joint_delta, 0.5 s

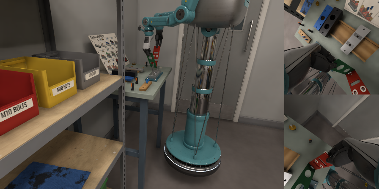R joints 39 -1 -61 56 27 -89 129, 414 -26 1028, -13 43 -89, 12 -89 -44, 0, tips 16 40 124, 23 52 125, 6 50 125. L joints 11 -1 -11 77 3 -90 111, 385 142 997, 6 -62 -78, 18 -76 62, 0, tips 15 -42 123, 23 -50 125, 6 -51 124. Torso joints 648. Base. Camera -327 1280 1210, 52 -77 -37, -82 -57 3

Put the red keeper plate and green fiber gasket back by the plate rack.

R485502492499483525511500t502531484i496483491m499486491 L497533452485538543537500t504469483i494518490m499514491 B500500500
